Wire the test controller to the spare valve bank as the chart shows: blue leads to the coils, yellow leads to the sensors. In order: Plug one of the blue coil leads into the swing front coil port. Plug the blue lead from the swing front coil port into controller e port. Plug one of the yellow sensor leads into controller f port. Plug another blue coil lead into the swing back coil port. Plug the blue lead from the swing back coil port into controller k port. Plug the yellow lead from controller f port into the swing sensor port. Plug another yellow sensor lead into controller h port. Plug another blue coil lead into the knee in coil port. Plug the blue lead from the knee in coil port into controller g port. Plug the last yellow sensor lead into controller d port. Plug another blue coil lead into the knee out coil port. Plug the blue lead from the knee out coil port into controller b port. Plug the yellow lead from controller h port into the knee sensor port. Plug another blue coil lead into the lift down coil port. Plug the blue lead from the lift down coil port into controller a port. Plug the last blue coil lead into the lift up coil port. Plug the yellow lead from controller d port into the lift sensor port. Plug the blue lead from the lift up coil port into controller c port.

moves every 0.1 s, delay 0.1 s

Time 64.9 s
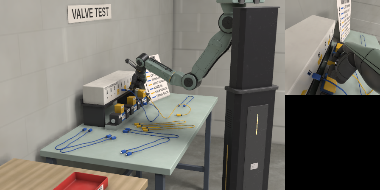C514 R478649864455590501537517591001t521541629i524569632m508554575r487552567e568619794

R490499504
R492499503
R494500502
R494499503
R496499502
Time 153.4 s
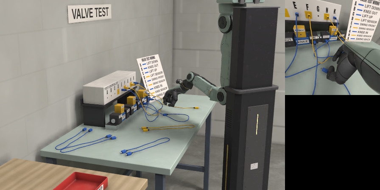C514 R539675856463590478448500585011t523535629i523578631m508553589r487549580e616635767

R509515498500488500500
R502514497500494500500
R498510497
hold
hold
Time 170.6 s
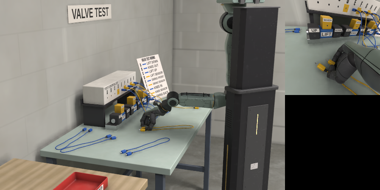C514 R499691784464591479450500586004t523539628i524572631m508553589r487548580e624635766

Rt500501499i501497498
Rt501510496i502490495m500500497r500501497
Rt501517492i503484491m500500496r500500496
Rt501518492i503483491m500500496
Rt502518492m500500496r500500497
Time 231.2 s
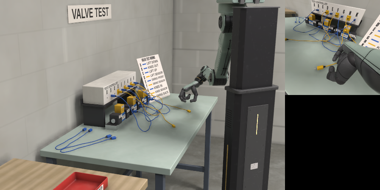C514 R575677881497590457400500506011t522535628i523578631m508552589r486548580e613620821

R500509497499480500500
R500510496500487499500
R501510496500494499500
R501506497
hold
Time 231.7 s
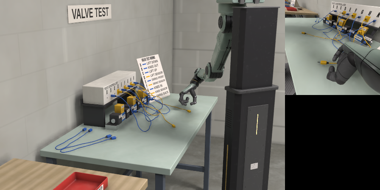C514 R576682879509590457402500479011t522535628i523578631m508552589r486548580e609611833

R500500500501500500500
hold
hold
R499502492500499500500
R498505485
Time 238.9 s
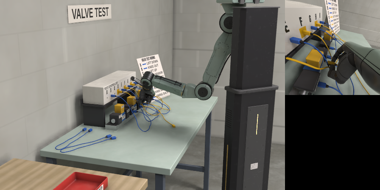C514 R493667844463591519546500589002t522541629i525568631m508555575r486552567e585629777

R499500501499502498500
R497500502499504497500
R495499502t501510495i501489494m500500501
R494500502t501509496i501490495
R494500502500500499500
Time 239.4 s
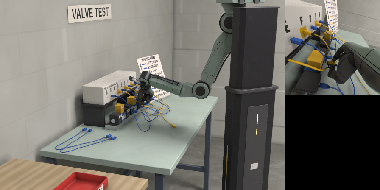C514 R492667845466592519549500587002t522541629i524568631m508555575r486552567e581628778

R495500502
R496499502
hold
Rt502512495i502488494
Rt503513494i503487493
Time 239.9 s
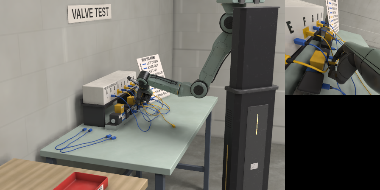C514 R490667846467592519549499587002t521541629i524568631m508555576r486552567e579627779

Rt503515493i503485492
Rt503517492i503483490
Rt503519490i502482488
Rt504520490i503481488
hold
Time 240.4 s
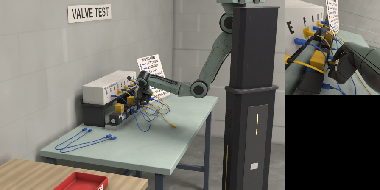C514 R490667846467592519548499587001t520541629i525568631m508555576r486552567e579627779

R498500500499503500500
R496500499499505500500
R494500500500504500500
R492500502
R491499501
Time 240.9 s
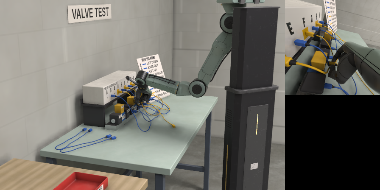C514 R489667846468592521553499585001t520541629i524568632m508555576r486552567e576626780

R490498501
R490499501500499500500
R491501501
R492501502
R494501503
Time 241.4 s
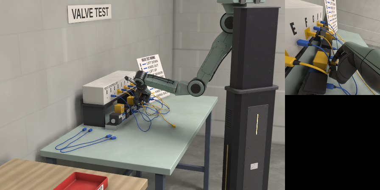C514 R488667846468593521553499585001t518542628i524569632m508555576r486552567e574625780

R494499504
R494497503
R493496502
R491496501
R491498501
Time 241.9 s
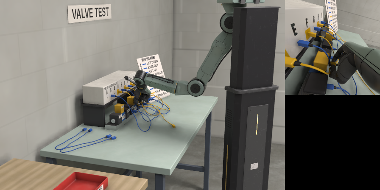C514 R487667846469593520553499585001t517542628i524569632m508555576r486552567e574625780

R491500501
hold
hold
hold
hold
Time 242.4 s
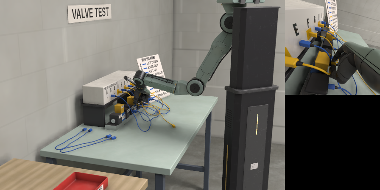C514 R487667846468593520553499585001t518542628i524569632m508555576r486552567e573624781

R498500500t507519490i504480487
R501500500t506513493i503486490m500499503r500499503
R501500500t505502498i500499496m500499507r500499506
R501500500t504494500i499508498m500497510r500496509
R502497499t504493501i499509499m500499509r500497508
R503494498t502492502i499508500m500499505r500499506
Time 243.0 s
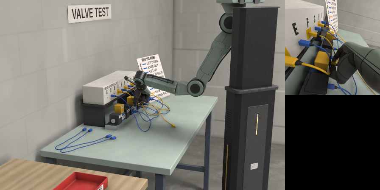C514 R487667846468593520552499585002t521541628i524571630m508553583r486549574e574625780

R504491495t501495501i499503501m500501503
R506488493t501497500
R508486492i500499500
R509486492
R508489494
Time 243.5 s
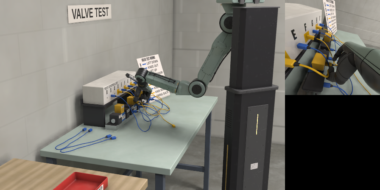C514 R490662844468593520553499585014t523533629i523578631m508553589r486548580e576626779

R507494496t499501500
R504498498
Rt499502500
R500500500
hold
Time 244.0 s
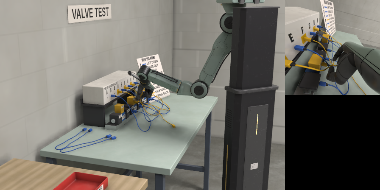C514 R493659841468593520553499585012t522534629i523578630m508553589r486548580e579627778

hold
R504494495500499500500
R506489487500496500500
R500494472499488499500
R493503457499481498500
R486511449500478498500
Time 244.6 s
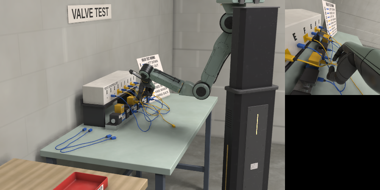C514 R494656835467593517545500590012t522535629i523578630m508553589r486548580e582629775

R482515447499477498500
R481515447499477498500
R481514446499476498500
R482512444499476498500
R482509443499477498500
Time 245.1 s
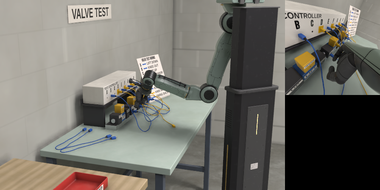C514 R484663805468595502502499600012t522535629i523578630m508553589r486548580e589631768

R482509444499476498500
R481509445499476498500
R480510446500475498500
R479511447500475498500
R478514449500475497500
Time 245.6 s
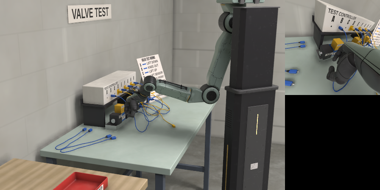C514 R474669773475596489458499591012t522535629i523578630m508553589r486548580e589631764

R477517452501476498500
R479519460501481499500
R483520469501486499500
R488517480500492500500
R493513489499497500500
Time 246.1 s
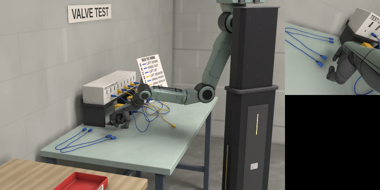C514 R463678749485598484426500568012t522535629i523578630m508553589r486548580e581628759

R497507496
hold
R500500501
hold
hold
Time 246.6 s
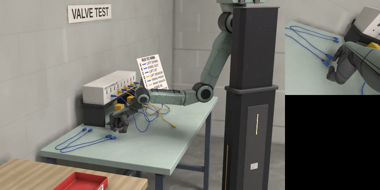C514 R461682746486597483424500566012t522535629i523578630m508553589r486548580e579628758

R496500498
R492500495
R488502492
R484505490
R479508486
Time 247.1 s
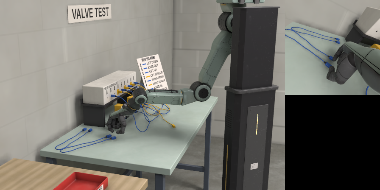C514 R457683744486597483425501566012t522535629i523578630m508553589r486548580e576626757

R476510484500501501500
R480512487
R488512492
R496509497500500500500
R502506501
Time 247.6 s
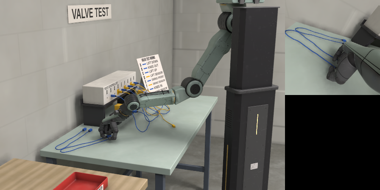C514 R447689737485597483425500566012t522535629i523578630m508553589r486548580e563619752

R506504504
R509502506
R510501507
R510500507
R510501507
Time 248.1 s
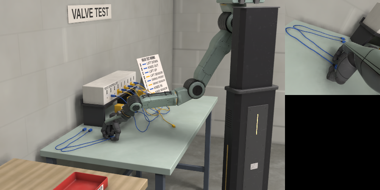C514 R451690740485597483425500566012t522535629i523578630m508553589r486548580e567621754

R508501506
R506502504
R503503502
hold
R501502501
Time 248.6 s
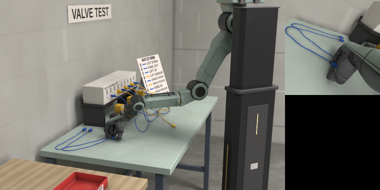C514 R454691742485597483425500566011t522535629i523578630m508553589r486548580e571624755

hold
hold
hold
Rt500502500i500497500
Rt500504500i501495500
hold
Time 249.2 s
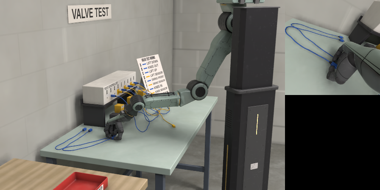C514 R454691742485597483425500566010t522536629i523576630m508553589r486548580e571624756

Rt500503500i501495500
Ri500495500
hold
Rt500497500i499500500
Rt500505497i501493497m500500499r500500499
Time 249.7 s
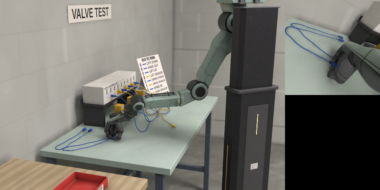C514 R454691742485597483425500566003t522539629i524571631m508553589r486548580e571624756

Rt501513494i502487493m500500496r500500496
Rt502518491i504483490
Rt502518492i503483491m500500496r500500496
Rm500500496r500500497
Rm500500496r500500497
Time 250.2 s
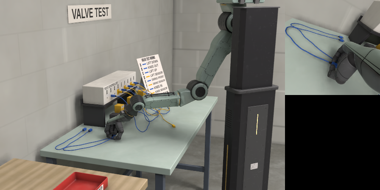C514 R454691742485597483425500566001t522541628i526568630m508553584r486549575e571624756

Rt503518491i502482489m500500496r500501497
Rm500500496r500501497
hold
Rt504519491m500501497r500501497
hold
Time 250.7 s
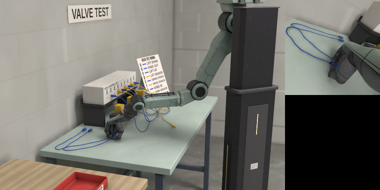C514 R454691742485597483425500566001t521541628i524569631m508553578r486550570e571624756

R501499500
R502491500500501500500t504519490m500500499r500501498
R508481498500504500500t504518491i504482489
R518473495500510500500t503513494i503486492m500501498r500502498
R530476493500516500500t502510496i502489495
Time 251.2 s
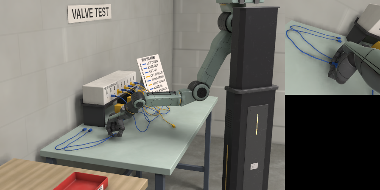C514 R457685742484597484428500570001t521541628i524569631m508554576r486551567e573625755

R542488489500521499500t503512495i502487493
R548496486500524499500t503514494i502486492m500500501r500499501
R550497485501525499500t503516492i503484490
R549499486501524499500t504518491i504483489m500499501
R546503487500524499500t504519490i504481488
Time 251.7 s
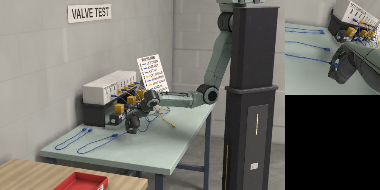C514 R481679735478597492464500593001t521541628i527568632m508555575r486552567e585629752

R537512490500520499500i502481488
R524522493500514499500
R513524496500508498500
R505519498t504518491i504482489
R501511499i504482488
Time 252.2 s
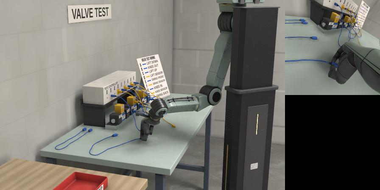C514 R496688731477597498490500600001t520541629i524568632m508554576r486552567e588629749

R501504500
Rt504516492i503484490
Rt503511495i502488493m500501499r500501499
Rt502509496i500490494
hold
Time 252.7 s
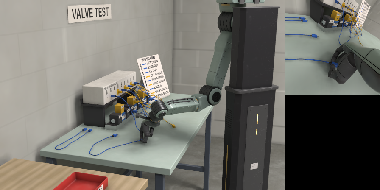C514 R496690731478598498490500600001t521541629i525568632m508555575r486552567e588629749

Rr500500501
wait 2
Rt501505498i501495497
Rt500501500i500499500r500500499
Rt500499500i500501500
Rt500499500
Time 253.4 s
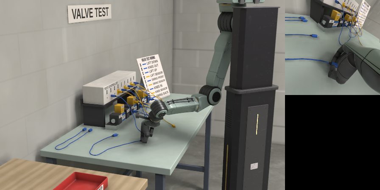C514 R496690731478598498490500599002t521540629i524569632m508555575r486552567e588629749

Rt500499499i500501499
Rt501499499i500501499m500500501r500500501
Rt500495500i499505499
Rt501493500i499509499m500499506r500498506
Rt501495500i499506499m500499507
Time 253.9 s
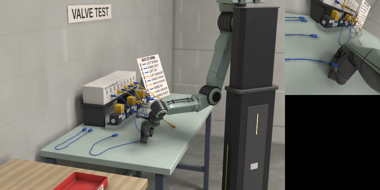C514 R496690731478598498490500599007t521537628i524572631m508555575r486552567e588629749

Rt501499500m500498509r500499506
Rt501502500m500499508r500499506
Rm500499506r500499506
R500498500r500498505
R500494500
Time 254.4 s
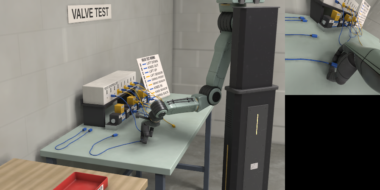C514 R496690731478598498490500599012t522534628i523578630m508552588r486549577e588629749

R502489500m500500501
R506483499
R513482497500501500500
R520486496
R518492497500500500500
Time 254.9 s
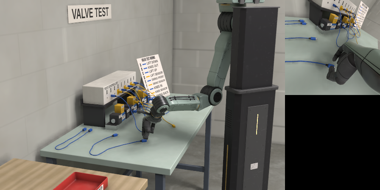C514 R499683731478597498491500600011t522535628i523578630m508552589r486548580e590630749

R508497498
hold
hold
hold
hold
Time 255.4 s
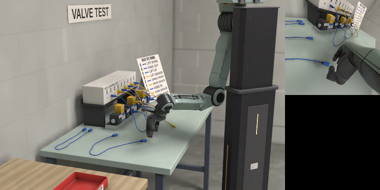C514 R503681730478597498491500600011t522535628i523578630m508552589r486548580e593631750

R500492501500498500500
R499484501500494500500
R496484501500485501500
R493489502500477501500
R493495503499472501500
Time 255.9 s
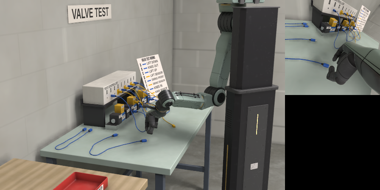C514 R502676730478597495479500598011t522535628i523578630m508552589r486548580e596632752

R492499503499470502500
R492502503499469502500
R492504503499469502500
R493504503499470502500
R493504503498471502500
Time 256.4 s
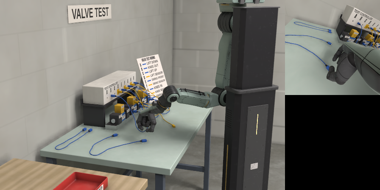C514 R498676731483597483429501570011t522535628i523578630m508552589r486548580e607635762

R494503503498472502500
R495503503498474502500
R495502502498475501500
R496501502499475501500
R496501501499475501500
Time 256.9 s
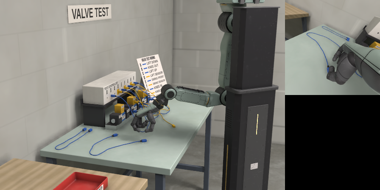C514 R496677732494596474403501525011t522535628i523578630m508552589r486548580e612635766

R495501501498476500500
R495500502498475500500
R495499502498473500500
R495499502499471499500
R494498501499470499500
